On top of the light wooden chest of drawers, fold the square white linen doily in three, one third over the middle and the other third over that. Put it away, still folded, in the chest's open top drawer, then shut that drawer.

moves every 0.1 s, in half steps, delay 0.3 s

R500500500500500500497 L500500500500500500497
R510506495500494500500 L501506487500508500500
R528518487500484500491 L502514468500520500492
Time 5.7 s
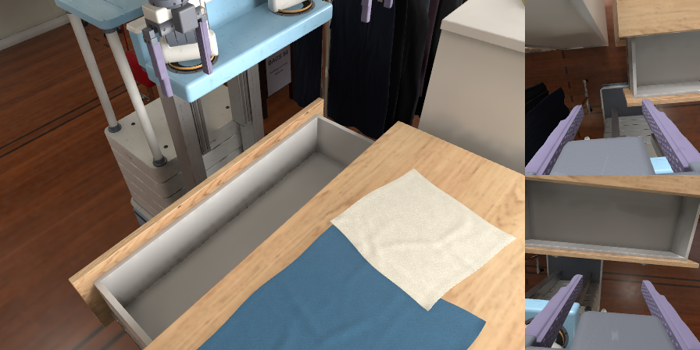C545 R458603411500600500430500429080e447522482 L556611484500600500430500428080e516522540

R554536476500470500500 L503528437501538498500
R580552465500456500494 L503540409499556497494
R598564458500448500500 L505550388499570497500
R608570454500442500493 L506554378499576497493
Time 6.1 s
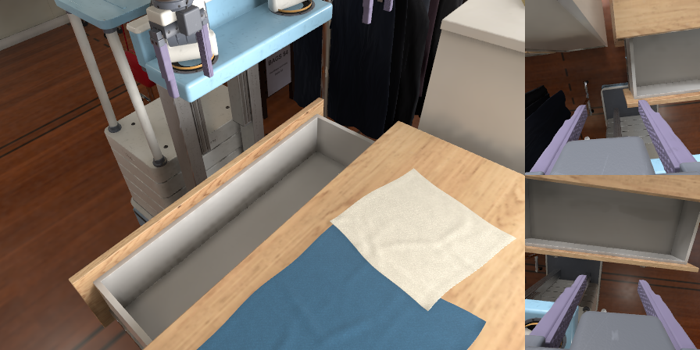C545 R462606410500600500435500424070e447522479 L557613480500600500424500435070e518523537

R611572453501440498500 L509556377499578497500
R611572453499440497493 L511558378499580497494
R611570453499440497500 L513558378498580499500
R611570453498440499495 L517560378498580499494
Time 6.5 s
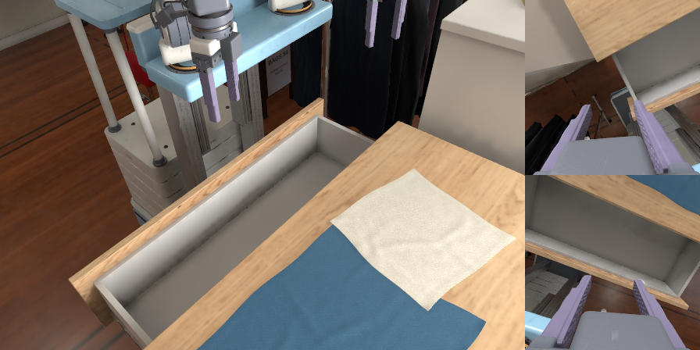C545 R478616402499600501461500408057e453524465 L557621461502600500405501470057e525528521

R611570453500440500500 L522560378497578497500
R611572453500440500500 L524562378497578497500
R611572453501440498500 L527562380497578497500
R611572453499440497500 L529562380499578497500
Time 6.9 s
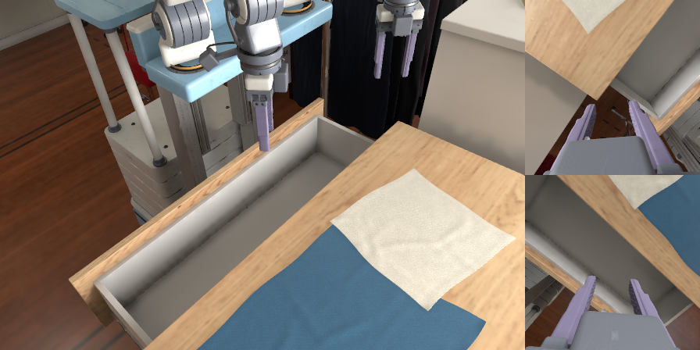C545 R496628394499600500494500400045e464530450 L559631441502600499401502514045e531537503

R611570453499440497500 L533564382499580497500
R611570453499440497500 L533564382497580497500
R600564457499446497500 L532558395496572499500
R582554465498456499500 L528548412496558499500
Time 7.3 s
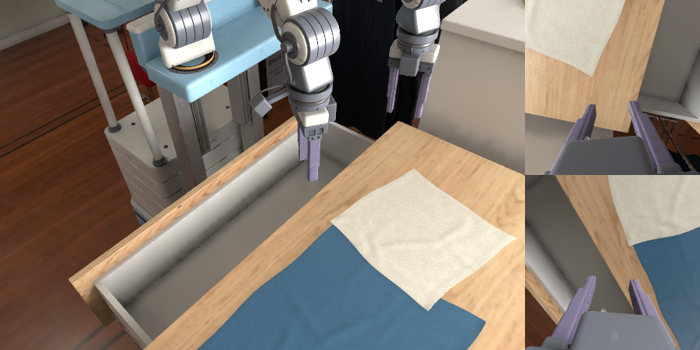C545 R514640386499600501528501404045e477541438 L563641422502600498417503555045e536553487

R554536476498470499500 L519530441498540499500
R530518488 L510516468
hold
R503500499 L501500496498502499500
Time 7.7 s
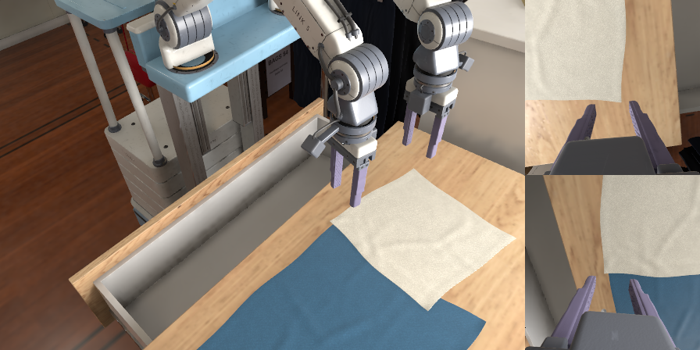C545 R528649379499600500553500415045e487553431 L568649406501600496442504581045e540573476

hold
hold
hold
R499502502500500500494 L499500502500500500494
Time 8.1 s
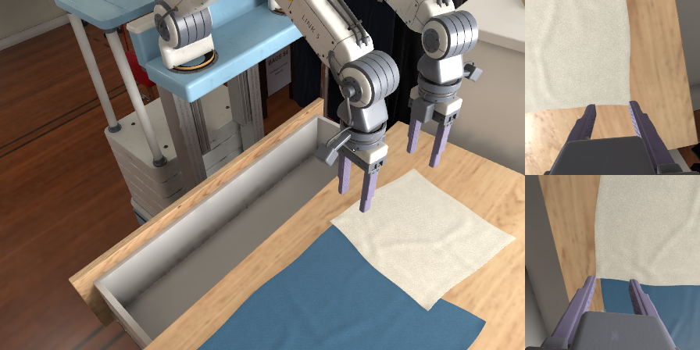C545 R530650379500600500555500417045e488554430 L568650405502600495445505583045e540576475

R496512505500496500500 L499512508502500501500
R493526512500494500492 L498524516504500501493
R490538515500490500500 L500538523506502502500
R488546519500490500496 L500544523506502502495
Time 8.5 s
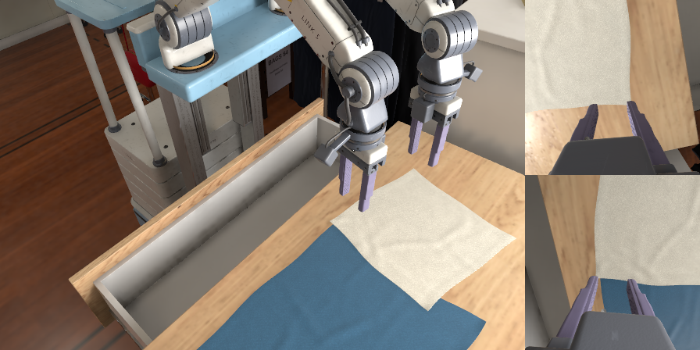C545 R529650379500600500555500417039e488554430 L568650405502600495445505583039e540576475

R490550515500488500500 L500550522506502502500
R491552512500490500500 L500552517506502502500
R495550507 L500550511
R499546504 L500548506
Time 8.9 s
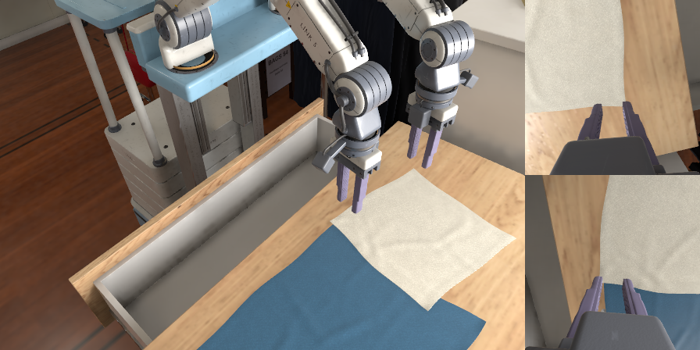C545 R528657381500600500560500420027e488555430 L568657408500600498446502584027e541576475

R499540502 L499540502
R500532500 L500534500
R500526500 L500526500
R500520500 L500520500
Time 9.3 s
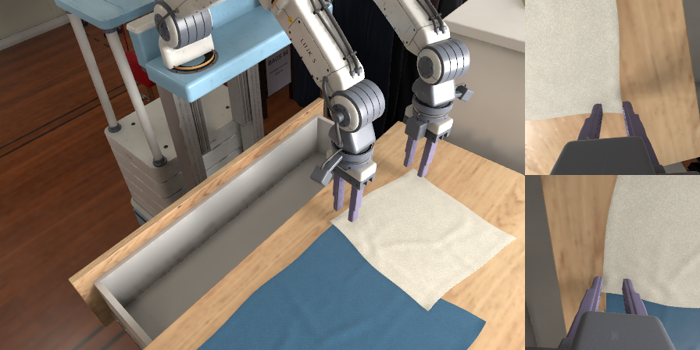C545 R527665382500600500562500422027e490558428 L568665410500600500446500584027e541579475

R500514500 L500514500
R500512500 L500514500
hold
hold
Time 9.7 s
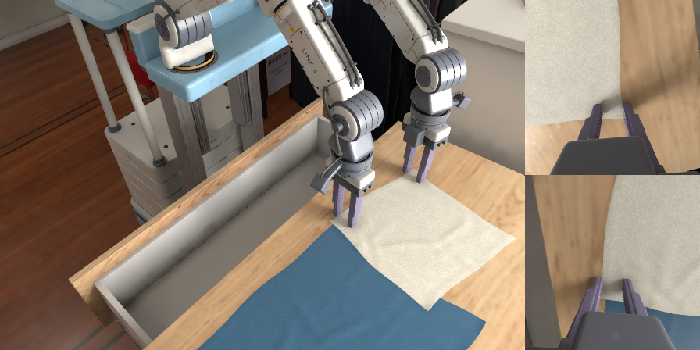C545 R527668382500600500562500422027e491559427 L568668410500600500446500584027e542581474

hold
R500510500 L499510502
R500508500500500500490 L500508500500500500490
R503506497500500500490 L501506498500500500490
R504506495500500500490 L502506494500500500490
R507506492 L505506493
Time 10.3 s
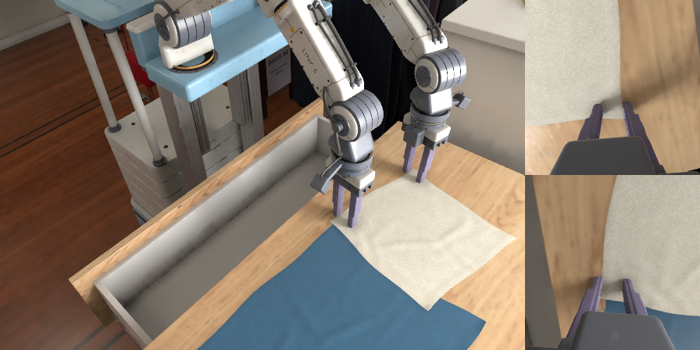C545 R527668382500600500562500422023e491560427 L568668410500600500446500584020e542581474

R505506491500500500494 L505506491502500501497
R507506492500500500494 L505506491
R505506491 L505506491500500500495
R507506492 L505506491500500500500
